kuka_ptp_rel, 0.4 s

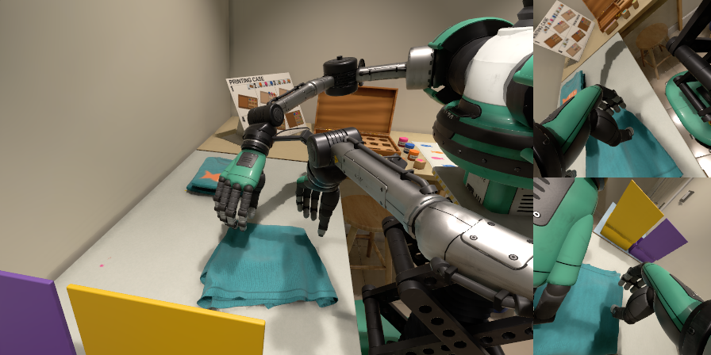R joints 87 19 -95 84 100 -37 -27, 485 133 101, 2 16 -99, 12 98 16, 41, tips 15 19 124, 21 75 125, 4 75 125, -13 74 122, -28 77 109. L joints 71 65 -81 132 81 -54 -19, 335 92 93, -1 7 -100, -13 99 7, 40, tips 15 -19 124, 21 -75 125, 4 -74 125, -13 -75 121, -27 -77 109. Torso joints 235. Base. Camera 359 573 438, 17 -87 -47, -98 -22 5

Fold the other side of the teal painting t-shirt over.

R: PTP_REL {A1 0.34, A2 0.24, A3 -0.24, A4 0.77, A5 -0.50, A6 0.25, A7 0.80}
R: GRIP(40.7)
L: PTP_REL {A1 0.00, A2 0.35, A3 0.02, A4 0.61, A5 -0.28, A6 0.06, A7 0.31}
SET_base({forward -22.5, left 9.0, turn_left 0.00})
